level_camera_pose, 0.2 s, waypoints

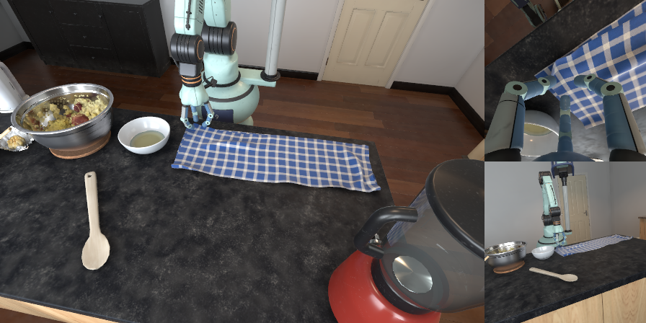R -141 517 683, 0 100 -1, 35 -1 -94, 32, tips 0 -24 147, 21 12 147, -21 12 147. Camera 570, 2 72 69, 100 -3 0
R465629421500600499535499406032t500500500i500500500m500500500

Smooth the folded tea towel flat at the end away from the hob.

hold
